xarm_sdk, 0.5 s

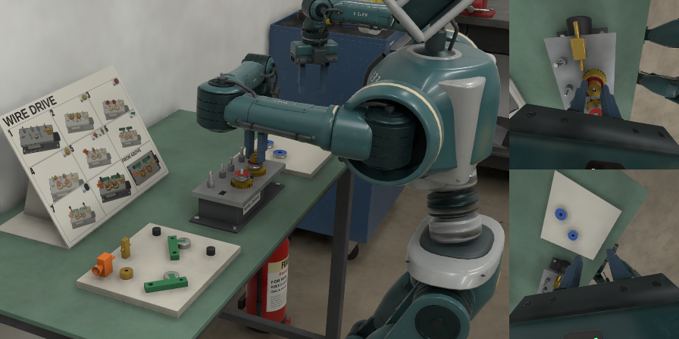R 387 -332 187, 0 0 -100, -77 -64 0, 45. L 418 -57 100, 0 0 -100, -95 30 0, 25. Base. Camera -234 1415 791, 37 -83 -41, -91 -42 3
right.set_servo_cartesian([386.8, -331.8, 186.5, -179.9, 0.2, -50.3])
right.set_gripper_position(344)
left.set_servo_cartesian([417.6, -57.1, 100.0, -179.8, -0.1, -107.6])
left.set_gripper_position(189)
base.move(0.0, 0.0, 0.0)

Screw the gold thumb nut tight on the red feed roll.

right.set_servo_cartesian([386.7, -331.8, 186.5, -179.9, 0.2, -50.3])
left.set_servo_cartesian([417.9, -57.1, 100.0, -179.8, 0.1, -167.9])
left.set_gripper_position(0)
